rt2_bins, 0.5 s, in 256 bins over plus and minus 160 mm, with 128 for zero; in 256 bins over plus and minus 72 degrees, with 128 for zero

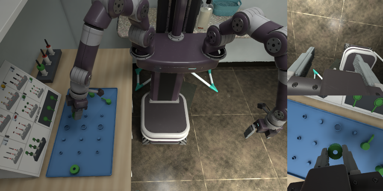R 413 -481 902, 18 -30 -93, -87 -50 -1, 34. L 451 371 777, 0 0 -100, 0 -100 0, 94. Base. Camera 839 -182 1633, -59 0 -81, -1 100 1

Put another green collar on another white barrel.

0 33 65 150 122 125 128 180 128 128 128 128 128 128 0 128 128 128
